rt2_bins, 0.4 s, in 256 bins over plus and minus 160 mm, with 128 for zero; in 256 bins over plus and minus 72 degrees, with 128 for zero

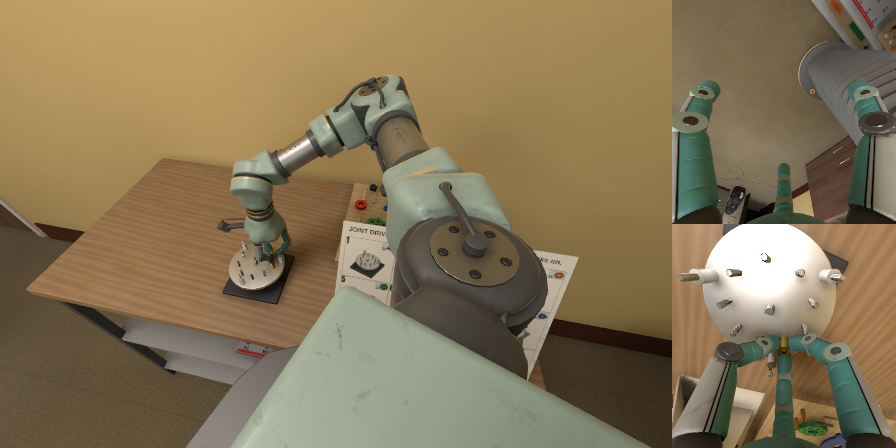R 438 -354 75, 0 0 -100, 17 -98 0, 11, tips 0 -14 146, 12 7 146, -11 7 146. L 346 292 429, 0 0 -100, 0 -100 0, 142, tips 0 82 147, 71 -41 147, -71 -41 147. Base. Head -58 48. Camera 67 -67 677, 35 -57 -74, -85 -53 0

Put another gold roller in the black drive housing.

0 128 128 134 128 128 128 225 128 128 128 129 128 129 128 128 128 128 128 128 128 128 128 0 128 128 128 128 128 128 128 128 128 128 128 128 128 128
